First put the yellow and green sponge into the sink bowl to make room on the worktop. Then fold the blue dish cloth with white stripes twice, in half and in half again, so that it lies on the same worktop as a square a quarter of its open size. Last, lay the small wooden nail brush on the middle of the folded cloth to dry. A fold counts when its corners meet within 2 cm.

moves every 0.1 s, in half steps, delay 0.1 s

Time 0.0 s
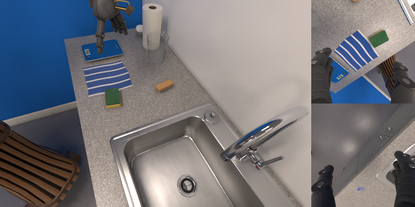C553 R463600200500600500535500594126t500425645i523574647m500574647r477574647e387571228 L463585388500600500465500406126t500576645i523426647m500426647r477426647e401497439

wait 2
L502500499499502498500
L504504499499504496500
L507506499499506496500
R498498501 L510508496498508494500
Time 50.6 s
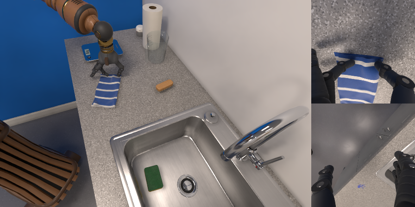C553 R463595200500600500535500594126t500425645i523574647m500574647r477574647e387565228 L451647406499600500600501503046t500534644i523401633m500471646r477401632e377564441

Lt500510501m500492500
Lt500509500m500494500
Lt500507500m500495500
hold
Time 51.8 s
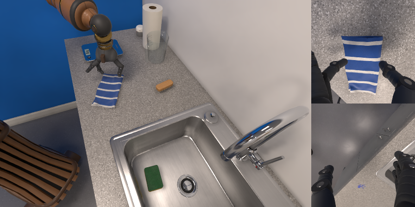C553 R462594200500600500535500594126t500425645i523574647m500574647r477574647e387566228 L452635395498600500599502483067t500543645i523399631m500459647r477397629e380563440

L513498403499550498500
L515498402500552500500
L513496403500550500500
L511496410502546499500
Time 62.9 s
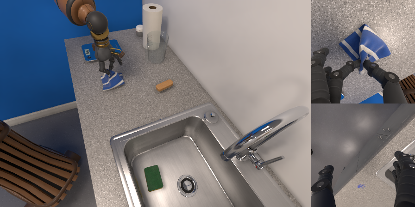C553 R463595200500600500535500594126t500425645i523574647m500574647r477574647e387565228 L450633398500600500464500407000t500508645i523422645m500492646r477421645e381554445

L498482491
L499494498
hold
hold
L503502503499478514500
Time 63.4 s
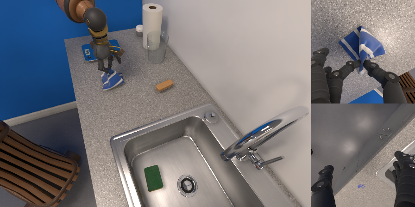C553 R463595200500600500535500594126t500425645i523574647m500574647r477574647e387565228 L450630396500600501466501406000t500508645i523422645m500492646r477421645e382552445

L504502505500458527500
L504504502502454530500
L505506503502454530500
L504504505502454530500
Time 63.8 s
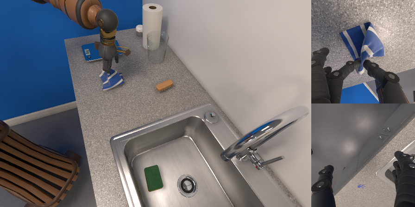C553 R463595200500600500535500594126t500425645i523574647m500574647r477574647e387565228 L450631397481598498495497400000t500508645i523422645m500492646r477421645e384566437

L501502504503458527500
L502502499502476517500
hold
hold
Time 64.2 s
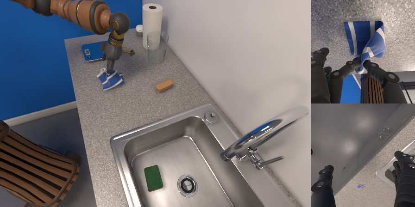C553 R463594200500600500535500594126t500425645i523574647m500574647r477574647e387565228 L451632398466594492520499402000t500508645i523422645m500492646r477421645e388574429

hold
L498498501
hold
R500500503 L500504503
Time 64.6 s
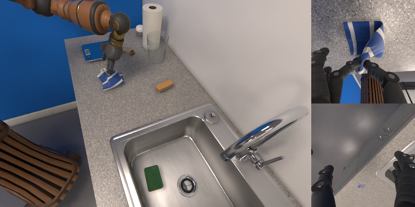C553 R463594200500600500535500594126t500425645i523574647m500574647r477574647e387565228 L451632397466594493520500402000t500508645i523422645m500492646r477421645e389575428

L503514503
L504522505500502500500
L505524503500504500500
L505522503502504499500
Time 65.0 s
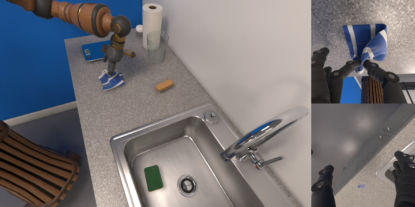C553 R463595200500600500535500594126t500425645i523574647m500574647r477574647e387566228 L452635398466594493519500402000t500508645i523422645m500492646r477421645e389576427

L504520502502504499500
L504516502
hold
hold
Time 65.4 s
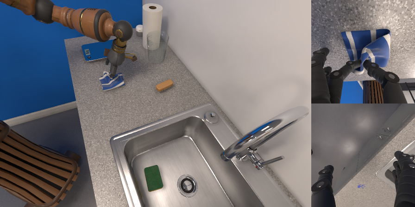C553 R463595200500600500535500594126t500425645i523574647m500574647r477574647e387566228 L453639399466594494516500401000t500508645i523422645m500492646r477421645e389579423

hold
L496490498500502500500
L492482497
L486488493500498500500
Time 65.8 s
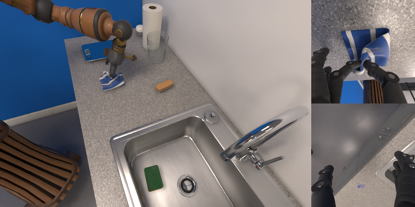C553 R463595200500600500535500594126t500425645i523574647m500574647r477574647e387566228 L452638398466594495515500401000t500508645i523422645m500492646r477421645e389579424

L485498492500494500500
L490508495
L500516500
L510514505499506498500
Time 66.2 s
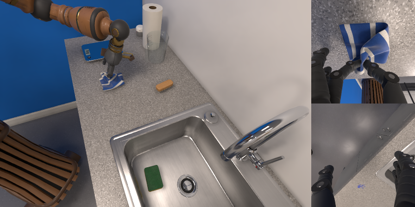C553 R463595200500600500535500594126t500425645i523574647m500574647r477574647e387565228 L450639397466594494518500402000t500508645i523422645m500492646r477421645e387578425

L518508508499514496500
L519508510502520490500
L519508510502522487500
L519506510500524484500
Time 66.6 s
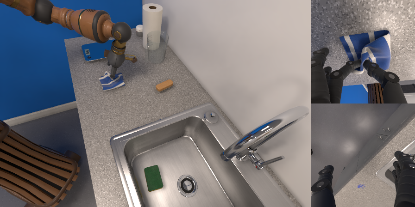C553 R463595200500600500535500594126t500425645i523574647m500574647r477574647e387565228 L454641399471596498506500400000t500508645i523422645m500492646r477421645e388580423

L518506508500526482500
L510504505501516489500
hold
hold
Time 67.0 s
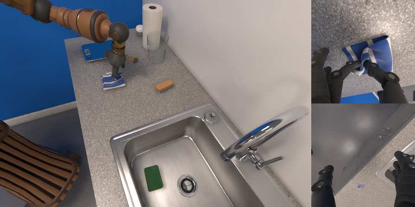C553 R463595200500600500535500594126t500425645i523574647m500574647r477574647e387565228 L457642401480598502492500400000t500508645i523422645m500492646r477421645e387580424

L500500500500500500500
hold
L497498500
hold
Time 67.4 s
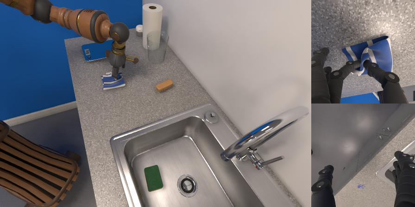C553 R463595200500600500535500594126t500425645i523574647m500574647r477574647e387565228 L457642401479598502492500400000t500508645i523422645m500492646r477421645e387580424

hold
hold
L495500497
L489500494
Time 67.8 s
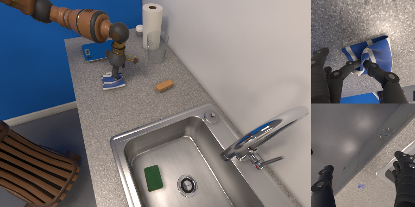C553 R463595200500600500535500594126t500425645i523574647m500574647r477574647e387565228 L457642400479598502492500400000t500508645i523422645m500492646r477421645e387580424

hold
hold
hold
hold
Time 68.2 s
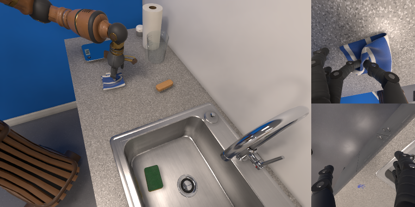C553 R463595200500600500535500594126t500425645i523574647m500574647r477574647e387565228 L456642400480598502492500400000t500508645i523422645m500492646r477421645e386580425

Lt500470480
R497498500 Lt500480487i500494497m500532478r500494497
R496498498 Lt500502497i500486492m500506495r500483490
Lt500517500i500481489m500485500r500482489
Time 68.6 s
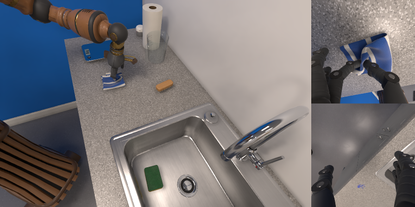C553 R463594200500600500535500594126t500425645i523574647m500574647r477574647e387565228 L456642400480598502492500400000t500509644i523420644m500492646r477419644e386580425

Lt500520501m500481501r500486491
Lt500521501i500489492m500478501r500491493
Lt500511501i500492494m500489501r500494495
Lt500504500m500497500r500496496
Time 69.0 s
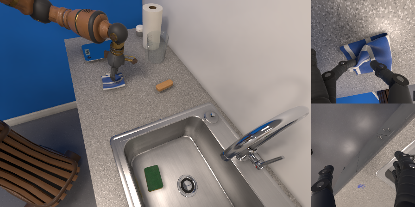C553 R463595200500600500535500594126t500425645i523574647m500574647r477574647e387565228 L456642400480598502492500400035t500527645i523402633m500474646r477402633e386580425

Lr500496496
Lt500499500
Lr500497498
hold
Lr500496496
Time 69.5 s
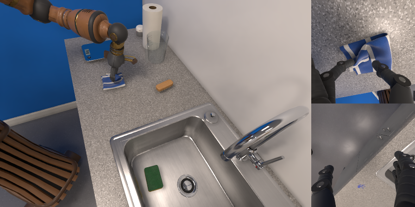C553 R463595200500600500535500594126t500425645i523574647m500574647r477574647e387565228 L456642400480598502492500400037t500528645i523398629m500473646r477400632e386580425

Lr500498498
hold
hold
L502494509496522490500
L506490519494544478500
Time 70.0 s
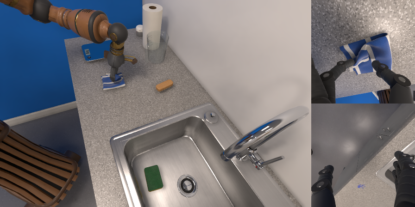C553 R463595200500600500535500594126t500425645i523574647m500574647r477574647e387565228 L456642400480598502492500400037t500528645i523398629m500473646r477397629e386580425

L507488523493550474500
L504490520492546475500
L503506516495528486500
R500500500 L505522512499510496500
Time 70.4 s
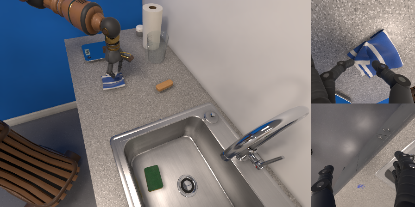C553 R463594200500600500535500594126t500425645i523574647m500574647r477574647e387566228 L457641404497600501458500409037t500528645i523398629m500473646r477397629e381568437

R503502497 L513518512
L517506520
L514500525
L510498529
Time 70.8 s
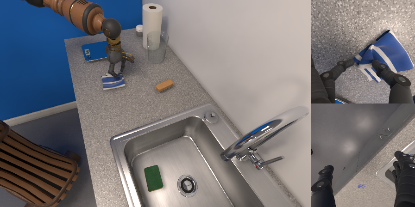C553 R463595200500600500535500594126t500425645i523574647m500574647r477574647e387566228 L460644407499600500454500411037t500528645i523398629m500474646r477397629e381569436

L510498529
L511500530
L514500528
L513496523
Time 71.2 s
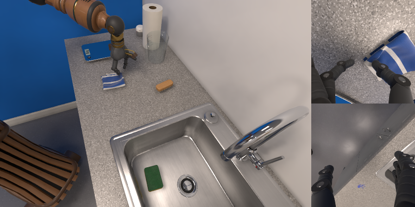C553 R463594200500600500535500594126t500425645i523574647m500574647r477574647e387566228 L463644414499600500454500411037t500528645i523398629m500474646r477397629e383567437

L506476513
L500460503
L497470497
hold
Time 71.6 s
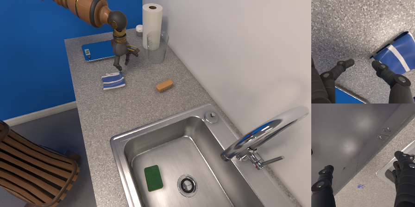C553 R463595200500600500535500594126t500425645i523574647m500574647r477574647e387566228 L465639417499600500454500411037t500528645i523398629m500474646r477397629e384562440

hold
hold
hold
hold
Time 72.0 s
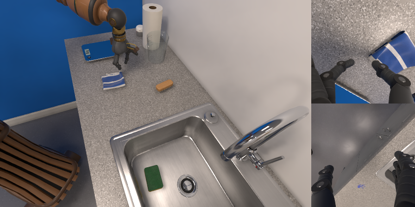C553 R463595200500600500535500594126t500425645i523574647m500574647r477574647e387566228 L464638417499600500454500411037t500528645i523398629m500474646r477397629e384561440

L478498493500510497500t500495500m500504500
L459498483500522497500
L449498478502526499500m500504500
L446498478502526499500t500499500m500501500
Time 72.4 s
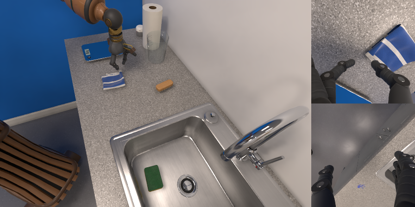C553 R463595200500600500535500594126t500425645i523574647m500574647r477574647e387566228 L460638415501600501447501415032t500525645i523398629m500476646r477397629e383555444

L449500478500526500500t500492498i500502502m500512497r500502502
L456500480500524500500t500498500i500500499m500503500r500500501
L457506479500524500500t500491497i500502501m500512496r500502502
R500500500 L455516479500524500500t500501500i500500499m500498501r500500499
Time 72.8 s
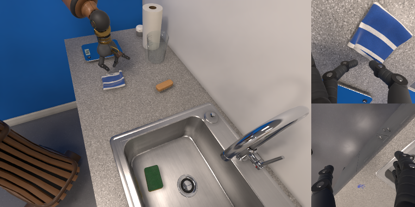C553 R463594200500600500535500594126t500425645i523574647m500574647r477574647e387566228 L449638410502600502431503427020t500521644i523398630m500483645r477398630e385536449

L464522486500518500500t500502501m500497502
R498498501 L483526496i500498498r500498498
L496530501i500495496r500496496
R501498502 L498524501r500496496
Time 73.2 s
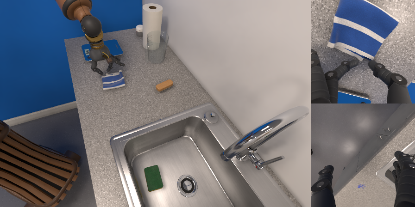C553 R463595200500600500535500594126t500425645i523574647m500574647r477574647e387565228 L442643407502600502422503437021t500521644i523402633m500482647r477401632e382539449

R503500500
Lr500496496
Lr500496496
Lr500496496
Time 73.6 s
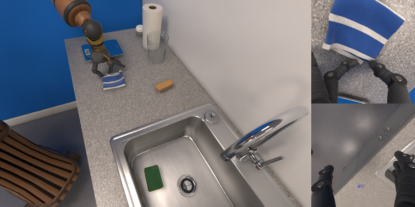C553 R463595200500600500535500594126t500425645i523574647m500574647r477574647e387565228 L442646407502600502422503437023t500522645i523399630m500481647r477401632e378547448

R496498501
L500502500
hold
L500502500r500496496
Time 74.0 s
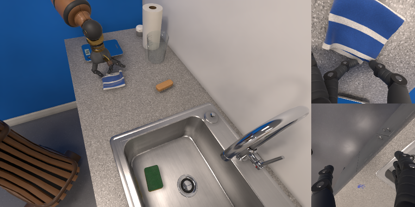C553 R463595200500600500535500594126t500425645i523574647m500574647r477574647e387566228 L442646407502600502422503437023t500522645i523398630m500481647r477401633e377548448

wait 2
Lr500496496
hold
Lt500499500m500503499
L497502500498500501500t500496500m500506499
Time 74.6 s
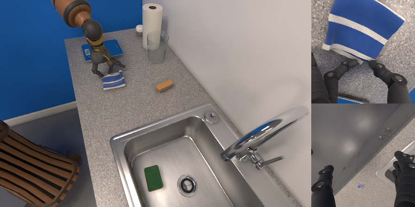C553 R463595200500600500535500594126t500425645i523574647m500574647r477574647e387566228 L442646407502600502422503437023t500521645i523398630m500481647r477402633e377548448

L496504498
L495504497498500501500t500496500m500505500
L495504497497500503500t500496500m500504500
L496504498t500497501
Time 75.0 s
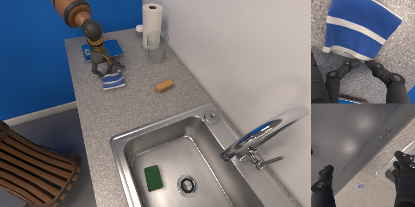C553 R463595200500600500535500594126t500425645i523574647m500574647r477574647e387566228 L441646406501600500422501437013t500517644i523398630m500486646r477402633e377548448

L496502498500500503500t500497501
L496502498500500503500t500499500m500502499
L497504500498500501500t500488495i500501501m500521491r500498498
Lt500479489i500504504m500534480r500501501
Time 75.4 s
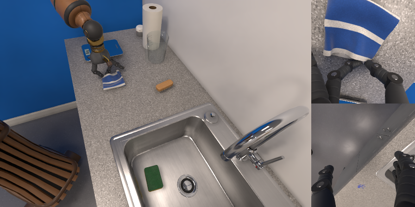C553 R463595200500600500535500594126t500425645i523574647m500574647r477574647e387566228 L441647406499600499422499437006t500513644i523398630m500489646r477402633e377549448

Lt500479489i500508506m500531481r500504503
Lt500483492i500508506m500523486r500505504
Lt500488494i500506505m500517491r500506504
L500500500t500491496i500507504m500512494r500506504
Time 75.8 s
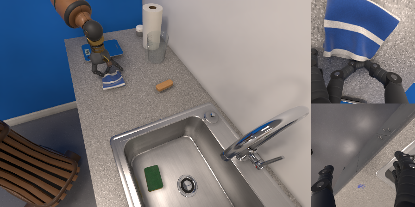C553 R463595200500600500535500594126t500425645i523574647m500574647r477574647e387566228 L440647406499600499422498437000t500510643i523406636m500497643r477406637e377549448

Lt500494498i500507504m500509497
Lt500496499i500507504m500505498r500505503
Lt500498499i500507504m500503499r500505503
L498496501t500499500i500507504m500500501r500503502
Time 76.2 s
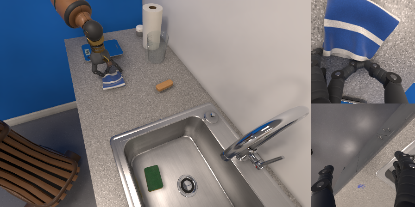C553 R463595200500600500535500594126t500425645i523574647m500574647r477574647e387566228 L440647406499600499422498437000t500509643i523413641m500498644r477412641e377549448

L498492501t500500501i500502501m500499501r500501500
L500492500t500500501i500496498m500499501r500497498
L500488500501500502500i500492495m500499500r500495497
L498484501503500503500i500491494r500493495
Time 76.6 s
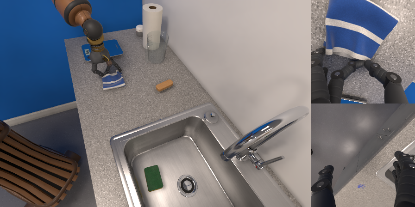C553 R463595200500600500535500594126t500425645i523574647m500574647r477574647e387566228 L441645406499600499422498437000t500511644i523415642m500495645r477413641e378547448

L497482503503500503500t500502501i500484489m500494501r500485489
L497480505502500506500i500486490r500489492
L500486503r500490492
R502500499 L503494500500500503500
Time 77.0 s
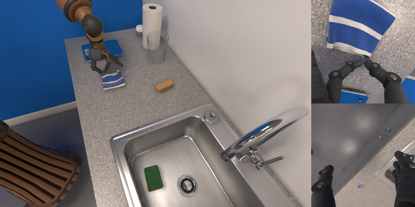C553 R463594200500600500535500594126t500425645i523574647m500574647r477574647e387566228 L440641407496600501423497437004t500512645i523399631m500490646r477400632e381541449

hold
Li500499499
Lt500502500m500498500
L507498505500518497500t500505500m500496500
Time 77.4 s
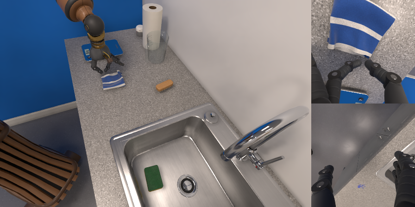C553 R463595200500600500535500594126t500425645i523574647m500574647r477574647e387565228 L440641407495600501423496437006t500512645i523398630m500489646r477397629e382541449

L519498510501540492500t500504500
L528500510501554489500
L529500512501558489500
L530500513499560487500m500499500
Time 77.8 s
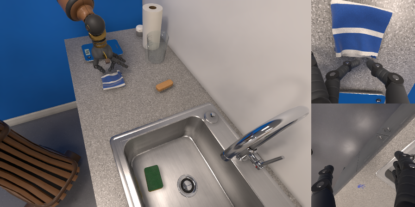C553 R463595200500600500535500594126t500425645i523574647m500574647r477574647e387565228 L445641408501600502407502465013t500516645i523399630m500485646r477397629e383540449

L529502512499560487500
L526512509501542492500
L524524506500518494500
L514522501
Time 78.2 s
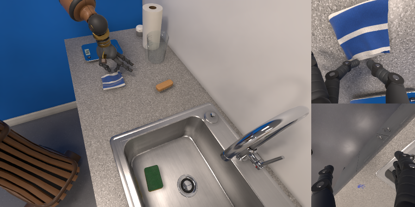C553 R463595200500600500535500594126t500425645i523574647m500574647r477574647e387565228 L452643411509600500400509500014t500517645i523399630m500485646r477397629e382542449

L504510499
hold
hold
hold
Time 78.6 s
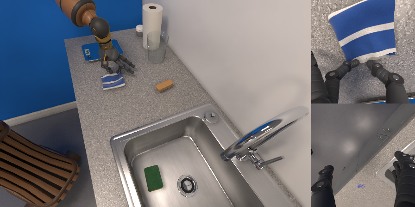C553 R463595200500600500535500594126t500425645i523574647m500574647r477574647e387565228 L453645411510600500400510501014t500517645i523399630m500485646r477397629e378551447

L500502500501500502500
L500504497501500504500
L502504496
L500506497500500503500
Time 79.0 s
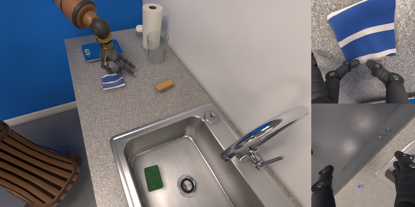C553 R463594200500600500535500594126t500425645i523574647m500574647r477574647e387565228 L453646410508600500400508501014t500516645i523399630m500485646r477397629e378554446

hold
Lt500501500
L500502500
Lt500502500
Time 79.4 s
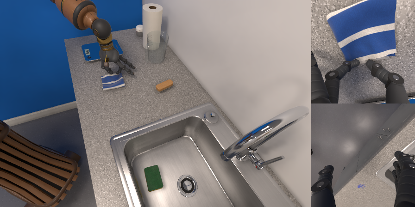C553 R463595200500600500535500594126t500425645i523574647m500574647r477574647e387565228 L453646410507600500400507501013t500516645i523399630m500485646r477397629e377556445

hold
L498502501m500499501
R497498500
L498502501t500501501
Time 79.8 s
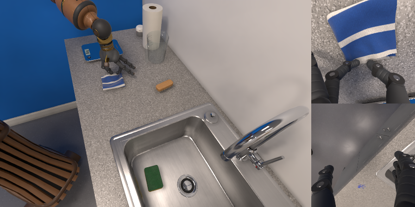C553 R462595200500600500535500594126t500425645i523574647m500574647r477574647e387566228 L453646410507600500400507501014t500517644i523399630m500485646r477397629e377556445

R504500502 Lt500501501
hold
Lt500502501m500498501
L500504503t500510501m500490501
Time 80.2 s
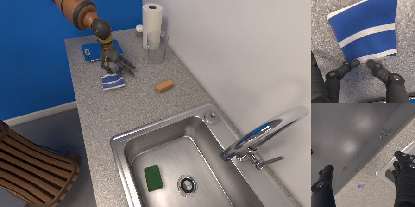C553 R463595200500600500535500594126t500425645i523574647m500574647r477574647e387565228 L453646410507600500400507501014t500517645i523399630m500485646r477397629e377556445

L501504502t500511500m500488500
L504504502t500512500m500488500
L506504500t500510500m500490500
L506504500t500509501
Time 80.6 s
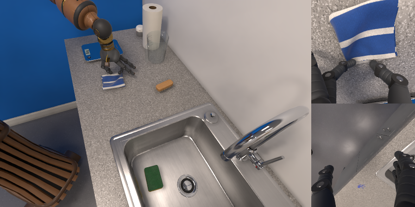C553 R463595200500600500535500594126t500425645i523574647m500574647r477574647e387565228 L454646410507600500400507501030t500524644i523399630m500476646r477397629e377557444

L504504502t500503500m500499500
R500498500 L503504500t500491498i500501500m500516496r500503503
L500502500t500479493i500503503m500533487r500506505
Lt500468487i500506505m500544476
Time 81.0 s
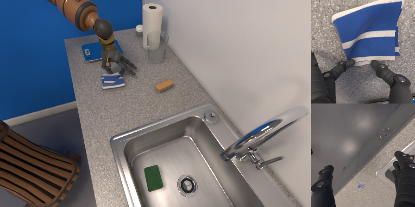C553 R463594200500600500535500594126t500425645i523574647m500574647r477574647e387566228 L455646410507600500400507501027t500524644i523400632m500479645r477398630e378559443

Lt500475489i500506505m500532482r500506505
Lt500486496i500507505m500511497r500506505
Lt500493499i500507505m500504502r500506505
Lt500497501m500498504r500507505
